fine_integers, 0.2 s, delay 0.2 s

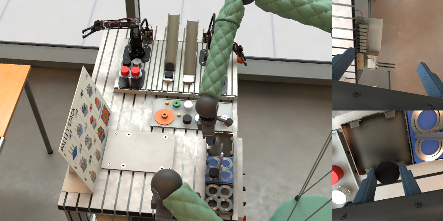R 616 -17 43, -14 -2 -99, -10 99 0, 39. L 697 482 278, 0 0 -100, 0 100 0, 110. Base. Camera 565 1105 1601, 13 -61 -78, -98 -20 0
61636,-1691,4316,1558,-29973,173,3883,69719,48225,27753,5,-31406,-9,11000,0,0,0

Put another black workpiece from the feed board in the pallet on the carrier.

59259,6358,3450,1573,-29982,113,111,69811,48331,27579,-1,-31400,1,11000,-3,2,4
